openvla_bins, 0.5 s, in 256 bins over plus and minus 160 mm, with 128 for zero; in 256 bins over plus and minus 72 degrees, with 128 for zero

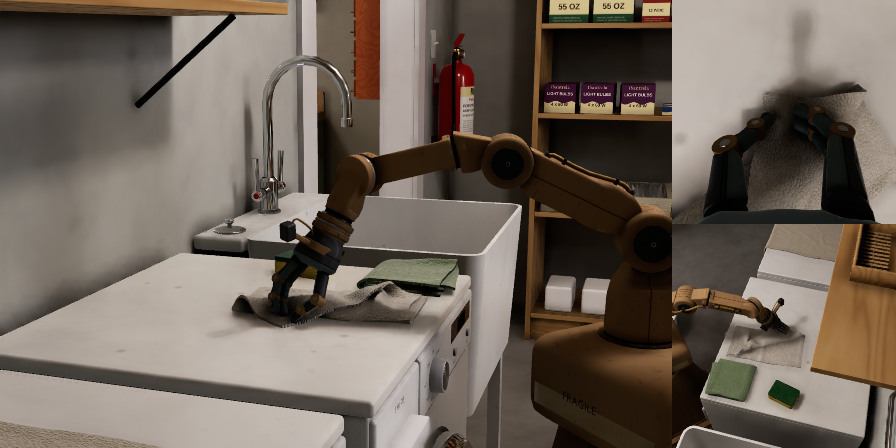R -70 127 1349, -47 88 -5, -68 -32 66, 18, tips 0 -16 121, 10 16 123, -10 17 123. Camera 415, -1 -98 -20

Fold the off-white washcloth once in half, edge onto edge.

124 127 132 128 128 128 7 128 133 128 128 123 128 128 124 128
